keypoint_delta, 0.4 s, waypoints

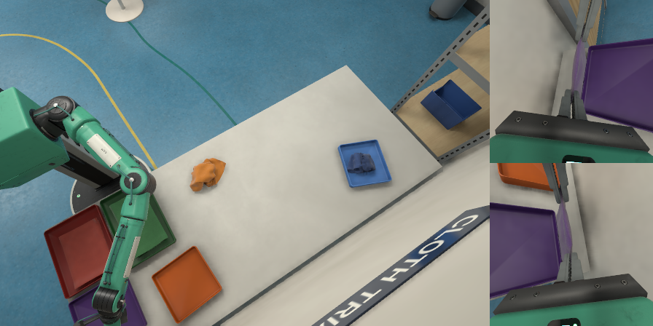R -584 1073 -313, 65 75 -15, 45 -53 -72, 3. L -471 1070 -243, -15 75 -65, -45 53 72, 4. Base. Camera 2015, -1 94 35, 100 1 0

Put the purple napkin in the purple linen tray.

R430589613510489483505492490 L432591612509489485504492493 B500500500
